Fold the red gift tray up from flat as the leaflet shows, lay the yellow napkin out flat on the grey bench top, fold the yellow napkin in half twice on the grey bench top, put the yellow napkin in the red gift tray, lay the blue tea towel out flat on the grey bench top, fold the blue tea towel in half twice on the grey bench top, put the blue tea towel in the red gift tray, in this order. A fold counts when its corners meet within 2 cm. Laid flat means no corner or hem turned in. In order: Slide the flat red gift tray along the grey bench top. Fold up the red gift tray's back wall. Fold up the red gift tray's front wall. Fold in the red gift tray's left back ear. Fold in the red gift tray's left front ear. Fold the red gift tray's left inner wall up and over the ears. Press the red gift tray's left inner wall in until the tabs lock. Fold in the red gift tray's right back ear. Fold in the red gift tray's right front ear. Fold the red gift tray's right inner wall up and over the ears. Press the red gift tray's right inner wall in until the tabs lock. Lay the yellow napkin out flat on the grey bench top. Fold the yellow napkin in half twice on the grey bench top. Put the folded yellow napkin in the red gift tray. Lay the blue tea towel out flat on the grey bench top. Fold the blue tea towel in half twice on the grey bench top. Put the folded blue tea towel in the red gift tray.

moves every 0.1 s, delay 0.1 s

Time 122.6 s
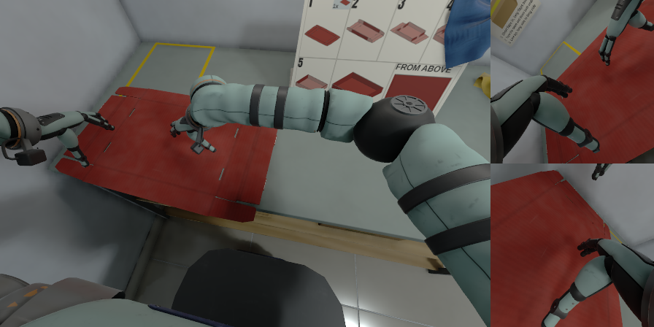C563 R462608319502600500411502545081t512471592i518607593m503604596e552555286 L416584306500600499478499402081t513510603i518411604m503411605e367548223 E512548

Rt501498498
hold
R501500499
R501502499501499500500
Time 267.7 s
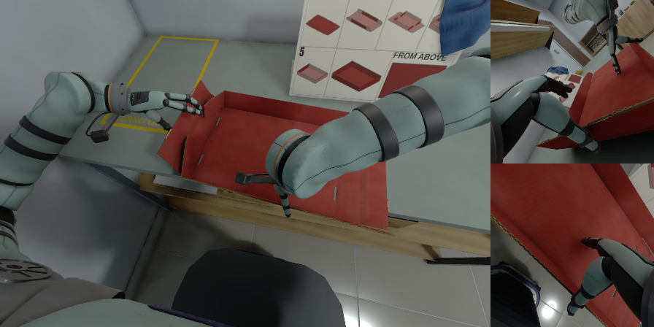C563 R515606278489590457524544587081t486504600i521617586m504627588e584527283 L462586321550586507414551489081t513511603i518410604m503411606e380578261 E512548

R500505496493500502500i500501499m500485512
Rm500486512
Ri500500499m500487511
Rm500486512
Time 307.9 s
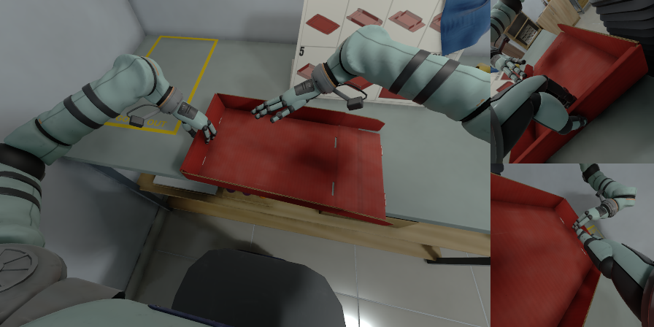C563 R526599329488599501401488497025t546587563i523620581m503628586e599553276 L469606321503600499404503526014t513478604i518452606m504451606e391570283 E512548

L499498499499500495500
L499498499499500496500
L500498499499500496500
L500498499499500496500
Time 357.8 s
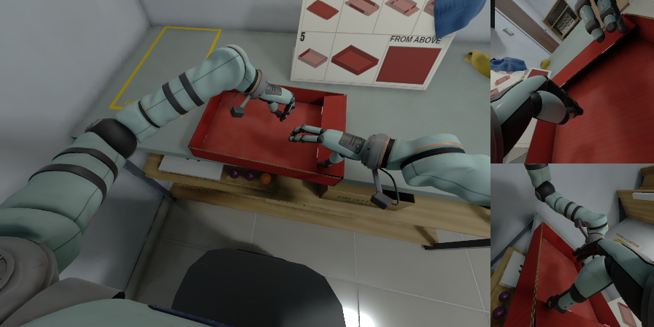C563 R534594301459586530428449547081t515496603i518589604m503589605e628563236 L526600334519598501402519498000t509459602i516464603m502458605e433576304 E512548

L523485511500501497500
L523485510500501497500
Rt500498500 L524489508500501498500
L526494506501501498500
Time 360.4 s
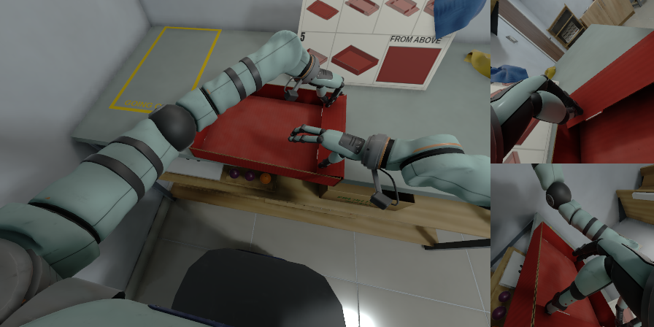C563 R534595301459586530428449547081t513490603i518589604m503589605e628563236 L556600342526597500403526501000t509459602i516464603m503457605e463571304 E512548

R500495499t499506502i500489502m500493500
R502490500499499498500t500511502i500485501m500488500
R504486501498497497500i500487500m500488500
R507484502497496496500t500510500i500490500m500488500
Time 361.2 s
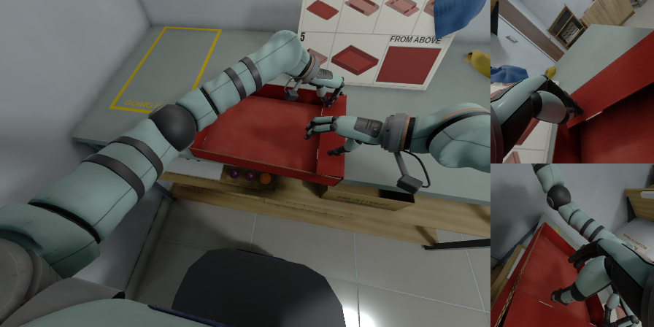C563 R541588304465591522419459542050t513508605i518569605m503570605e630549238 L556600342526597500403526501000t509459602i516464603m503458605e463571304 E512548

R520496508497493495500t500502500
R520496509497493495500
R518498509497494494500t500499500
R516499510497494494500t500503500i500497500m500498500e496498510
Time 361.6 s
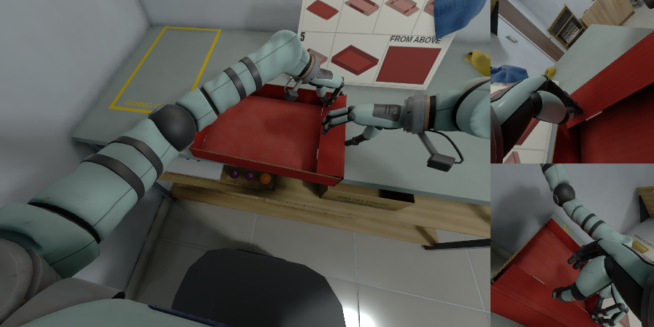C563 R551587307470594514412467535046t513509605i518568605m503568605e630550239 L556600342526597500403526501000t509459602i516464603m503458605e463571304 E512548

R513504512498493494500t500500499i499500500m501500500
R510509514498493494500t500502500i500498500m500499500
R506510513498494495500i500501500m500501500
R503507510499496497500t500501500
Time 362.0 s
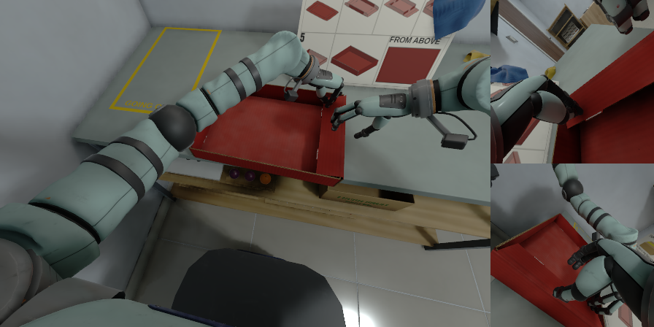C563 R557590313477597508407475527044t513510605i517566605m504567606e627551245 L556600342526597500403526501000t510459602i516464603m503458605e463571304 E512548

R501503505500498498500
Ri500501500
hold
hold
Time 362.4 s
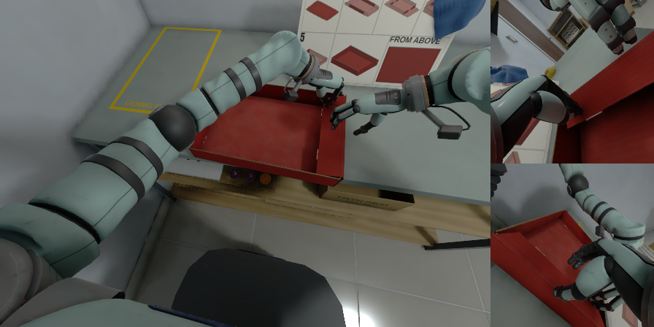C563 R558592315479597507405478524044t513511605i518567605m503567606e626552247 L556600342526597500403526501000t510459602i516464603m503458605e463571304 E512548

R498501499
R497504500
R496506500
R496508500
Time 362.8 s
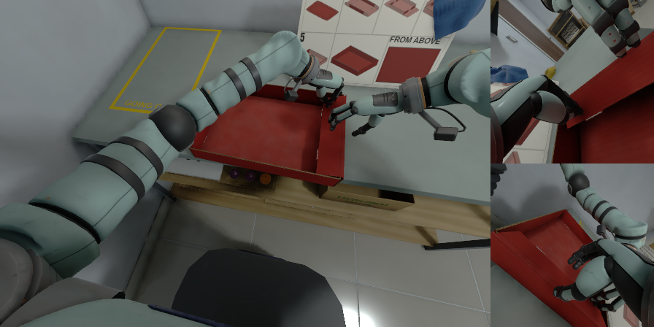C563 R557594315479597507406478524044t513511605i518567605m503567606e625553247 L556600342526597500403526501000t510459602i516464603m503458605e463571304 E512548

R497509500
R497509500
R497510500500500499500
R498510500
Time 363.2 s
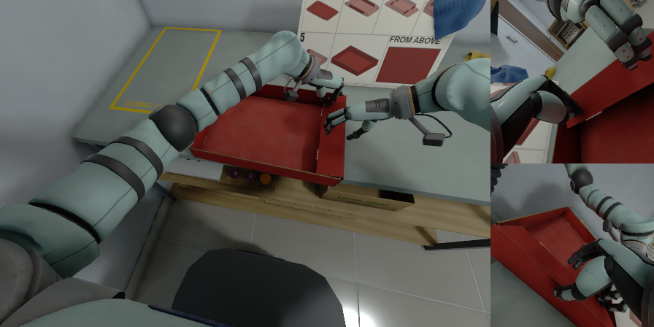C563 R556598315479598507405478524044t513511605i518567605m503567606e625555247 L556600342526597500403526501000t510459602i516464603m503458605e463571304 E512548

R499509499500500499500
R498509499
R498507499
R499505499500500499500
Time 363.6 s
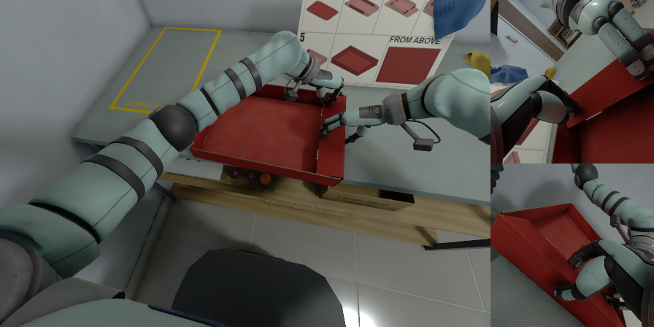C563 R556603316480598507405479524044t513511605i518567605m503568605e624558248 L556600342526597500403526501000t509459602i516464603m503457606e463571304 E512548

Lm501508496
hold
hold
R499502499499500498500t500505500 L498494499t507479488i499514492m501511494
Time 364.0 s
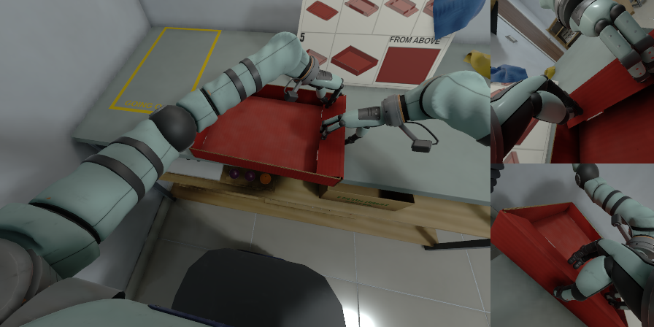C563 R556603316480598507405479524044t513511605i518567605m503568605e624558248 L556600342526597500403526501000t509459602i516464603m503457606e463572304 E512548

R499503499499500496500m500500501 L498489499t508474483i499517489m501513492
R499504499499500495500t500505500 L500486498500501498500t508473483i498517489
R499504499498500495500t500505500 L504484497500501497500m499514492
R499504499498500495500t500506499i500495500m500497500 L510486495500501495500t507474483
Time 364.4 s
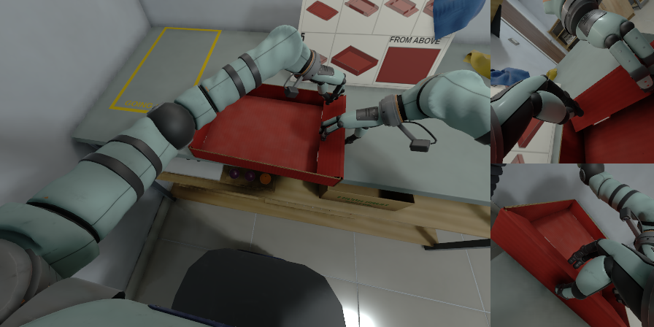C563 R556605316485599505404484524040t513516605i518568605m503569606e624557249 L557595342528596500404528502000t510458602i517468601m504457606e463570304 E512548

R500504500499500495500m500497499 L513489493500502494500i498513492
R500504499499500496500 L512492494500502494500
R500504499499500496500m500497499e497496506 L509494496500501496500
R499503499499500497500 L504496498500501498500t505483491i499507496m500510495
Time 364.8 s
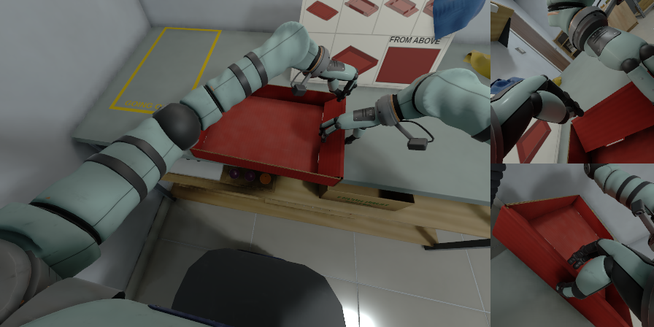C563 R556606316490599504404489524036t513518604i518566605m503568605e623556250 L562592340535594499406535504000t511458601i517468602m504457605e465570304 E512548

hold
Rm500499500 Lt505485492i499506496m501509495
Lt504490496i499503498m503506497
Lt507476484i498513491m503512493
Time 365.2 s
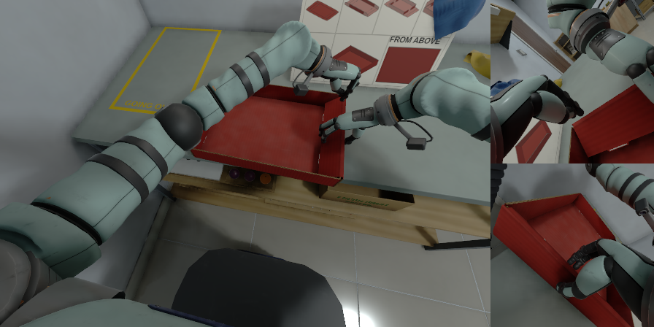C563 R556606315492600504403491525035t513518604i518565605m503567605e623555251 L563591340536593498407536505000t510457601i517467602m502458605e466570303 E512548

Lt507474483i498514491
R500502499499500497500 Lm502514492
R500503499499500495500 Lt506475483
R500503499499500494500
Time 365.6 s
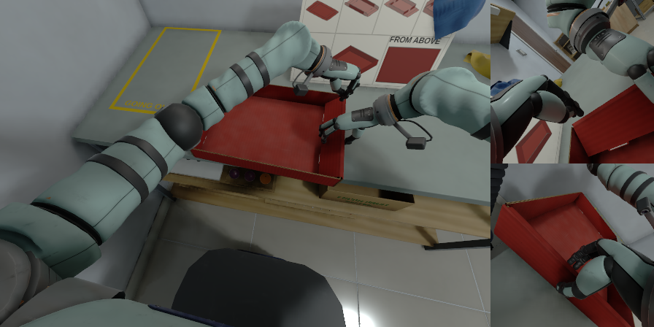C563 R557606315494600503403493525035t513519604i518565605m503567605e623554252 L563592340536593498407536505000t511456601i517468601m503457605e466570303 E512548

R501504499498500494500
R501504499498500494500 Lt506477485
R501503499499500494500
R501502499499500496500
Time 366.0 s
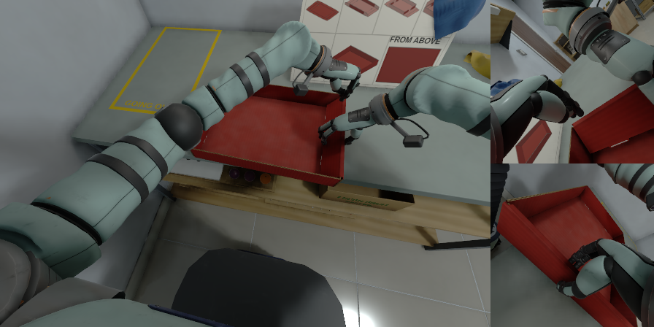C563 R557607315502600501403502525032t513520604i518564605m503566605e621552254 L563592340536593498407536505000t511454600i517467601m502458605e466570303 E512548

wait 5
Lt506480486
hold
R501501498500500498500
R501502498500500497500
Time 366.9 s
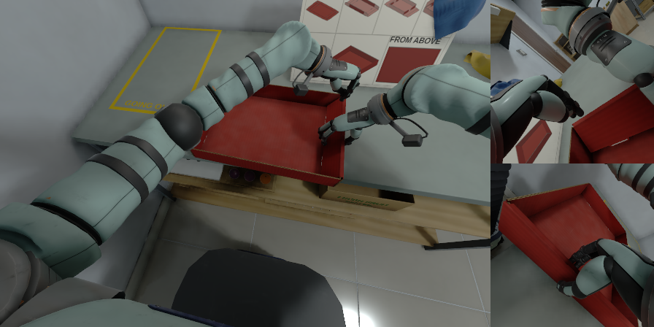C563 R558608315504600500403503525032t513521604i518565605m503566605e621552254 L563591340536593498407536505000t511453599i517467601m502458605e466570303 E512548

R500502499499500497500
R500501499499500497500t500504499i500496499m500497500
R501501499499500497500
Ri500496500
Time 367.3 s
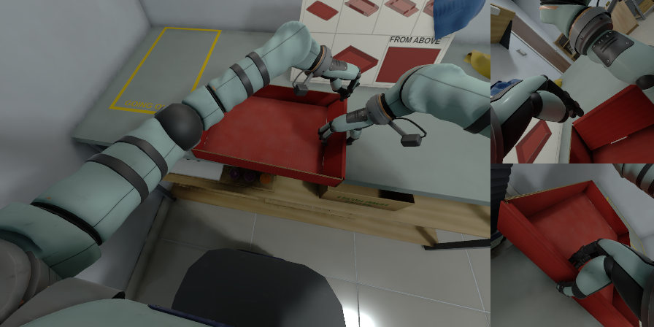C563 R558608315507600499403507525031t513521604i518564605m503565605e621551255 L563591340536593498407536505000t511452599i517467601m502458605e466570303 E512548

R500501499500500498500t500503500
hold
R500500499
hold
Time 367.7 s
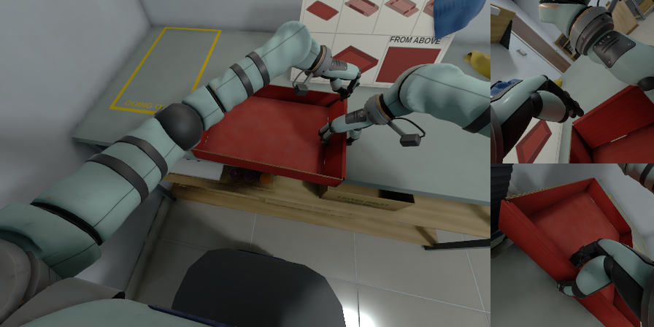C563 R558608315509600499403509525029t513522604i518563605m503564605e621551255 L563592340536593498407536505000t511452599i517467601m502458605e466570303 E512548

hold
R500500500500500499500
R499500500499500498500
R499500500499500497500
R499501500t500504499
R499501499500500498500t500507499i500495499m500497500
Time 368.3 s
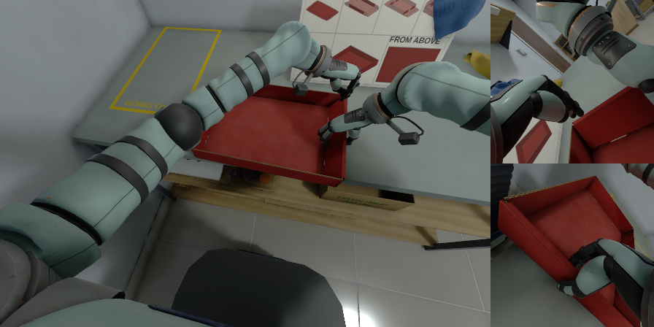C563 R558608315511599498404511524029t513521604i518562605m503564605e620551256 L563591340536593498407536505000t511452599i517467601m502458605e466570303 E512548

Rt500508498i500494499
Rt501509498m500497500
Rt501511497i500494499
Rt501512497i499493499m500497499
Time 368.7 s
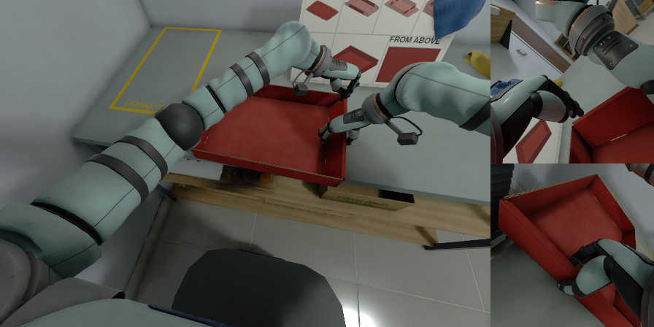C563 R558609315512599498404513524026t513522604i518560605m503562605e620551257 L563592340536593498407536505000t511452599i517467601m502458605e466570303 E512548

Rt501513497
Rt501513497i499492499m500496499
Rt501514496i500491498
Rt501514496i500490498m500496499
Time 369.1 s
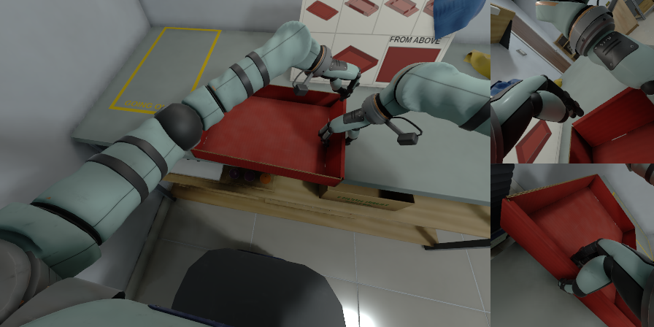C563 R558609315513599498404513524022t513525603i517559605m503560604e620551257 L563591339536593498407536505000t511452599i517467601m502458605e466570303 E512548

Rt501515495i500489497m500495499
R499499499500500501500t502516495i500488497
R500498499501500505500t502517494
R501497499502500509500t502519494i499487497m500494499
R501497498503500510500
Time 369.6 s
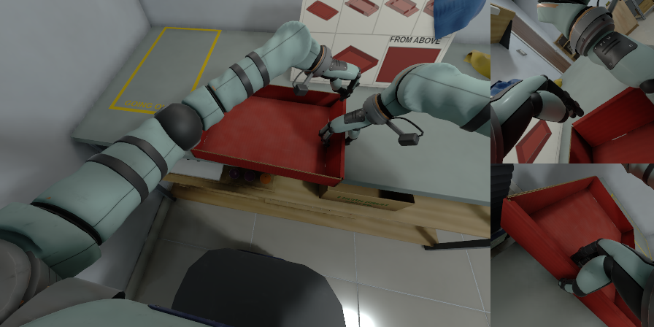C563 R558609315507600499403507524020t513526603i518559605m503559605e621552254 L563592339536593498407536505000t511452599i517467601m502458605e466570303 E512548

R501498498503500511500t502519493i499485496m500493498
R501498498503500511500t502520492i500483495m501491497
R501498498503500511500t502521492i500482495
R501497499503500511500t502522491i499482494m501491497
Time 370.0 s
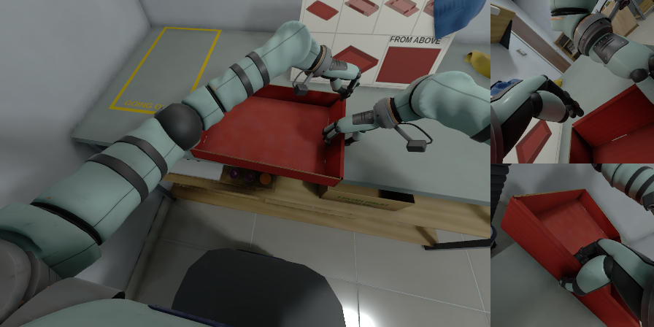C563 R558608315491600504404490524018t513528603i518558605m503559605e624557249 L563591339536593498407536505000t511452599i517467601m502458605e466570303 E512548

R501497499503500510500
R500498499502500506500t503523490i499481493m500490496
hold
R498499499500500501500t503524489i500479492
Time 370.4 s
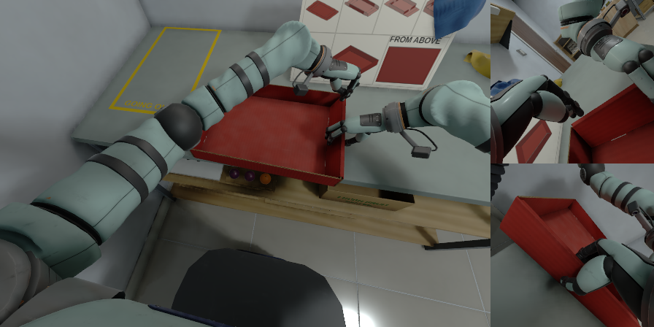C563 R558608315480598507405478524017t513529603i517558605m504558605e624560246 L563591339536593498407536505000t511452599i517467601m502458605e466570303 E512548

hold
R499498499t504526488i500478492m500489496
hold
Rt504527486i499477491m500488495
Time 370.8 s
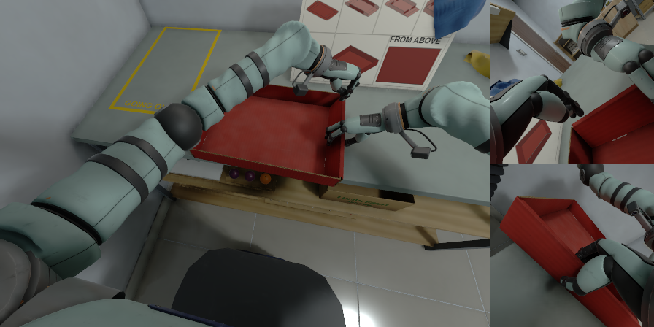C563 R558608315479598507405478524016t513529603i518558605m504558605e625560246 L563592339536593498407536505000t511452599i517467601m502458605e466570303 E512548

hold
Rt504529485i497476490m500488495
hold
R498498499
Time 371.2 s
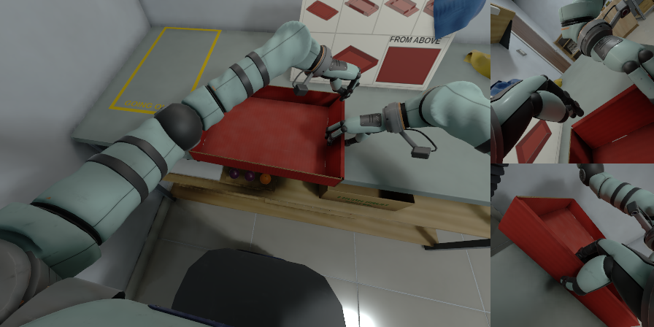C563 R558608315479598507405478524016t512529603i513557605m503558605e625560246 L563592339536593498407536505000t511452599i517467601m502458605e466570303 E512548

hold
hold
hold
Rt500529485 L493499498500499500500
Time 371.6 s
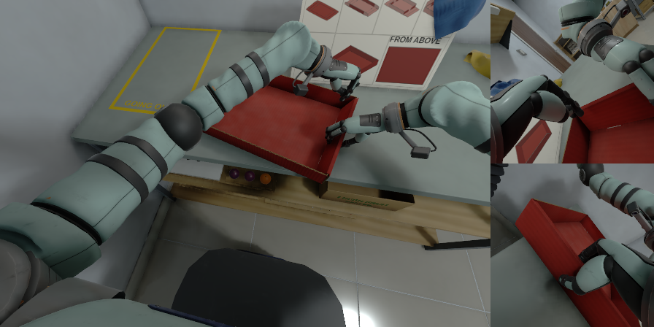C563 R558608315479598507405478524015t516529603i512557605m502556604e624560246 L563592339536593498407536505000t511452599i517467601m502458605e466570303 E512548

L486500498500499501500
L479502498500500502500
Rt499528485i504475490m501491496 L475503497500500503500
L474504497500499504500
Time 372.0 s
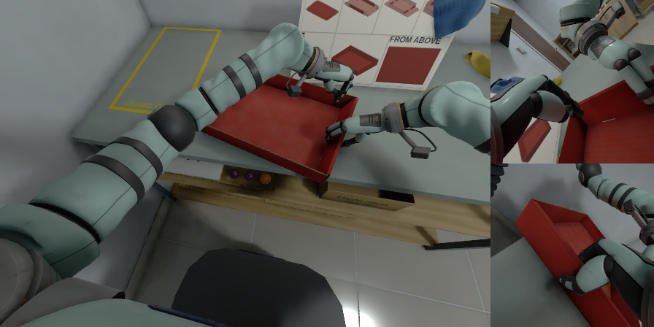C563 R558608315479598507405478524015t515529603i513557605m502556604e624560246 L557593339534594499406534504000t511452599i517467601m502458605e458573304 E512548

L475505497500499504500
Rt498529485i495478491 L477510498500499504500
Rt503531484i493484493m500488495 L480514498500500504500
Rt509531485i494486494m500485495 L483518498499500504500
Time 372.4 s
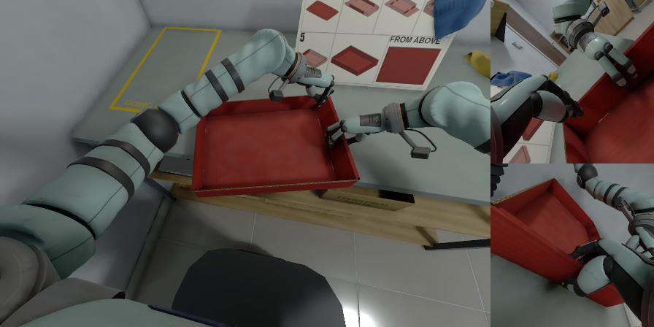C563 R558608315479597507405478524015t507528603i523552604m504559605e625560246 L547596339529596500404529502000t511452599i517467601m502458605e451575304 E512548

Rt511530485i498484493 L485520497499499503500
L488517498500499503500
Rt512530485i498483493m501485494 L491513499
L495509499500500501500
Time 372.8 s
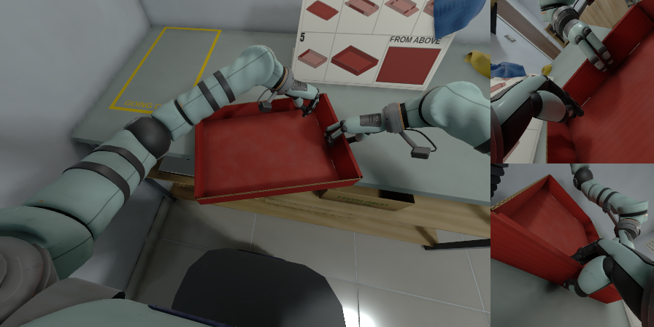C563 R558608315479597507405477524016t506528603i520553604m503559605e625560246 L541605338524597500403524501000t511452599i517467601m502458605e446579302 E512548

Rt513531484 L498507499
R499498499 L499506499
L500504499
L499502499
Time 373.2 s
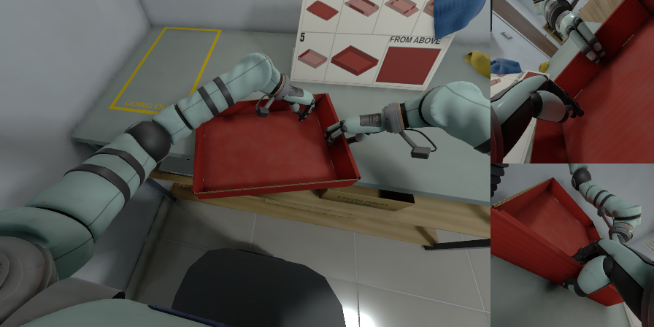C563 R558608315479597507405478524016t508528603i518554605m504558605e625560246 L540609338523597500403523501000t511452599i517467601m502458605e446581302 E512548

L499502499
Rt512531483i499481492 L499502499
L499503499
hold
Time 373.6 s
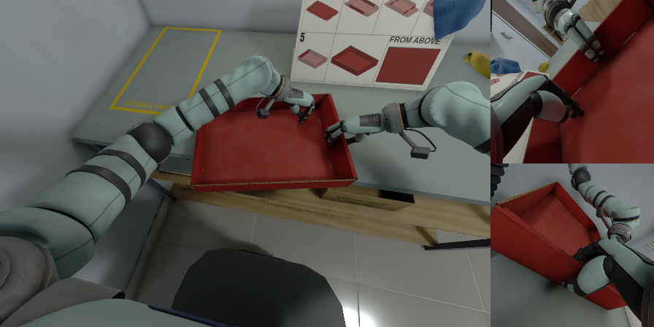C563 R558608315479597507405478524016t509528603i520554605m504558605e625560246 L540610338524597500403524501000t511452599i517467601m502458605e446581302 E512548

Rt512532483i496482492
hold
hold
R498499500499498496500t513526488i498485495m499489496 L498505500t505486491i499510494m502510495
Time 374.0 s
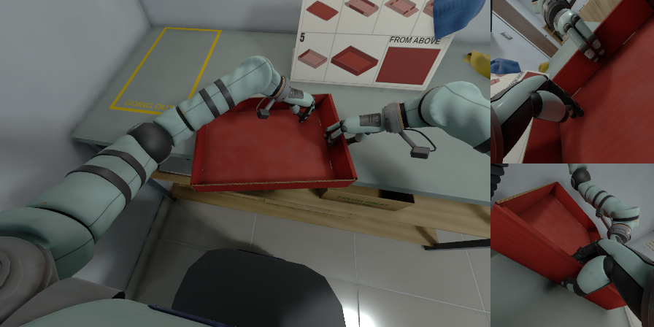C563 R558608315479597507405478523016t510528603i519554605m504558605e625560246 L540610338524597500403524501000t511452599i517467601m502459604e446581302 E512548

R497499500499495492500t513522491i499488496m499490497 L499507500t505489494i499507496m502508496
R497500500499494490500t513519493i499490497m499492497 Lt504492496i499505497m502507497
R497502500498494490500t512518493i499492497m500493497 L498507499t503494497i499505498m501506498
R497503500498493490500t511516494i498493498m500495498 Lt503495498i499505498
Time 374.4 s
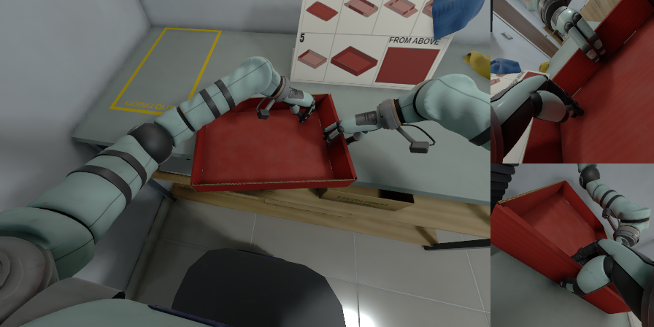C563 R558608315489599505402489516017t512526604i518554605m503557604e622557252 L541610339524597500403524501000t512454600i517465602m504459604e447581302 E512548

R497503499499493490500t509516494i499495498m500496499 Lt502496498i499504498m500505498
R497504499499494490500t508515495i499495499m500497500 Lt502497499i498504498m500505499
R497505500498494490500i499496499 Lt502497499i497503498m500504499
R497505500498494489500t507515496m500498500 Li498504498
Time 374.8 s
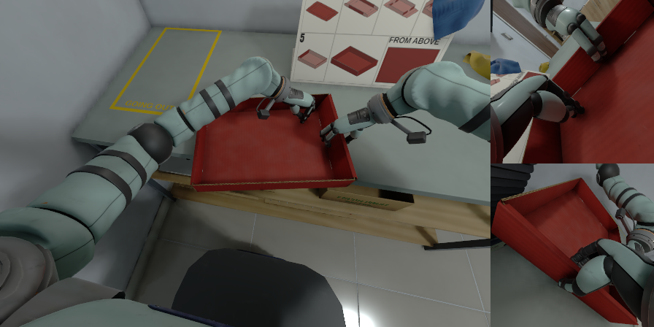C563 R558608316503600503400503505019t513524604i518554604m503556604e619555258 L541610339524597500403524501000t512455600i518464603m503459604e447581302 E512548

R498505499498494490500t506515496 Lt503498499i499504498
R499505499499496494500i500496500 Lt503497499
Rt505515495i500497500 Lt503498499
hold
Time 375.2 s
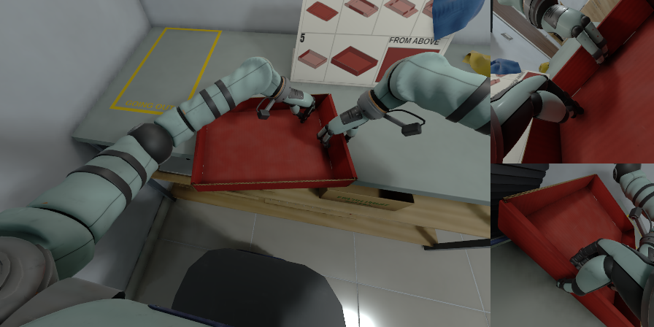C563 R558609316513599502401513498020t515523605i517554604m503556604e617553261 L541610339524597500403524501000t511454600i518464603m503459604e447581302 E512548

hold
Rt505526490i500491498m500496499
Rt506536482i500483494m501492498
Rt506537480i500482493m501491497
hold
Rt505537480
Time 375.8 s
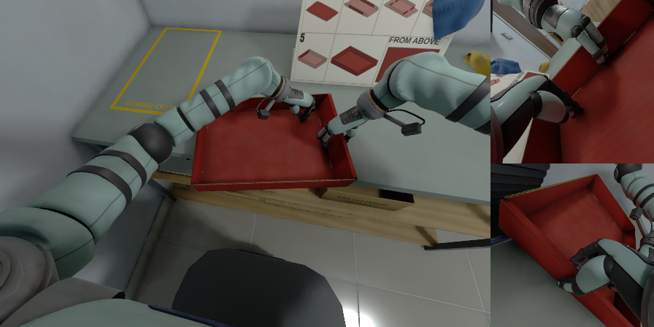C563 R557609316513599502401513498019t515524604i517555604m503556604e617553261 L541610339524597500403524501000t511455600i518464603m503459603e447581302 E512548

Rt505535482i500481493
hold
hold
Rt504536481
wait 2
R500503498499500502500
R500501498499500505500
R500500498500500506500
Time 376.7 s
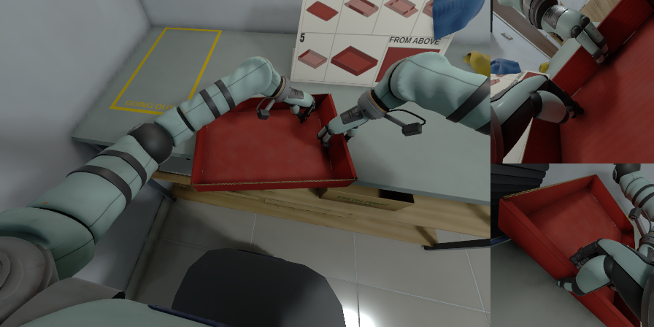C563 R558608316509600501400509498018t515525604i518554604m503556604e617554260 L541610339524597500403524501000t511455600i518464603m503459603e447581302 E512548

R499498499500500507500e502503496
R499498499499500507500
R499498499500500507500
R498497499500500508500
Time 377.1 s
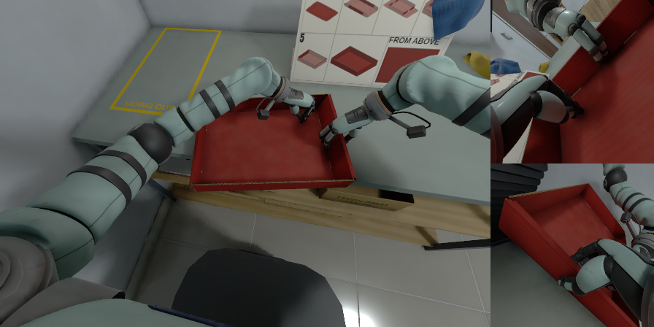C563 R557609316499600501400499498017t515526604i519555605m503556604e618556257 L541611339524597500403524501000t511455600i517464603m503460603e447581302 E512548

R499497499500500508500
R499497499500500508500
R499496499500500508500t503533482i498479491
hold
